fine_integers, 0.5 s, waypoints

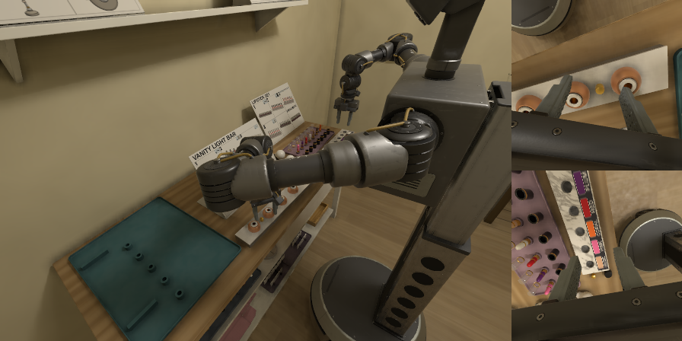R 373 -421 181, 0 0 -100, -100 4 0, 45. L 421 268 80, 0 0 -100, 58 81 0, 65. Base. Camera 65 755 722, 50 -63 -59, -81 -58 -7
37345,-42102,18106,-21751,22624,-31,4496,42147,26834,7974,9590,29912,38,6477,0,0,0

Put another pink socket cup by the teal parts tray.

37340,-42114,18101,-21746,22620,-22,4496,42429,6733,7325,11675,29214,-38,6477,-2,2,1
